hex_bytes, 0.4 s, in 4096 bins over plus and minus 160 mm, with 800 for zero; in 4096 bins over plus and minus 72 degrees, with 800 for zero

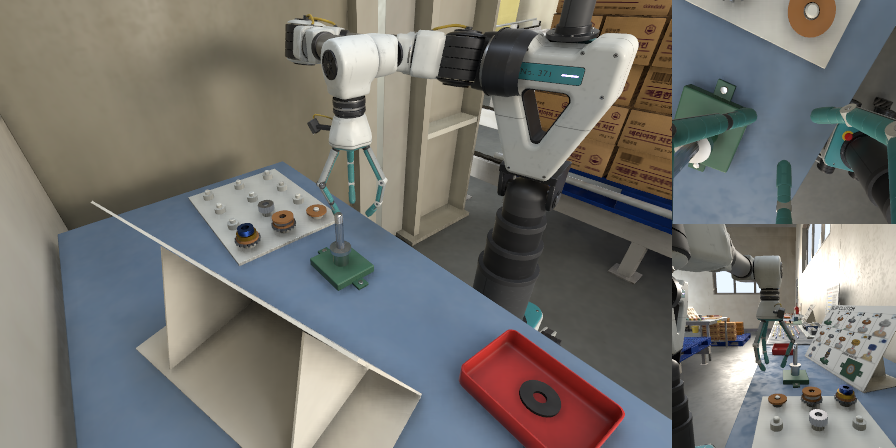R 14 410 654, 0 100 -1, 86 0 50, 59, tips 0 -36 199, 31 18 199, -31 18 199. Base. Camera 490, -3 57 82, 100 6 0

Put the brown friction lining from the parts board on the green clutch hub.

BF36C68EE800800800A89800800800800800800800800800800800800
